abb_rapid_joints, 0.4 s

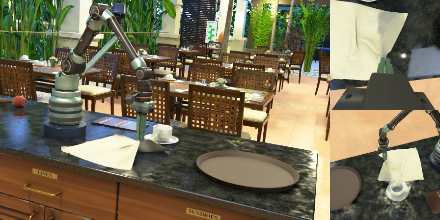R joints 14 28 108 44 -91, 400 -102 81, 1 0 -100, 97 -23 1, 2. Camera 968 -1354 492, -35 91 -21, 92 37 8
MoveAbsJ [14.3,27.7,107.8,43.7,-90.7], vmax, fine, tool0;
g_MoveTo 2.0;

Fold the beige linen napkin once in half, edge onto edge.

MoveAbsJ [14.4,13.7,126.4,39.6,-90.9], vmax, fine, tool0;
g_MoveTo 2.8;
